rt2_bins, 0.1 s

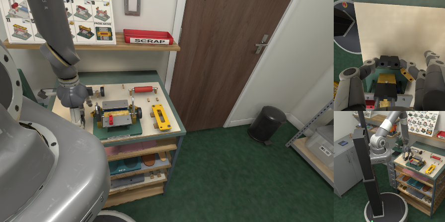R 359 279 859, -1 0 -100, 72 70 -1, 50, tips 0 -38 175, 30 99 175, 0 35 178, -30 99 175. Base. Camera 65 -191 1374, 70 26 -66, 45 -88 13

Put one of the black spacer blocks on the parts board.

0 128 128 125 128 128 128 196 128 128 128 128 128 128 128 128 128 128 128 128 128 128 128
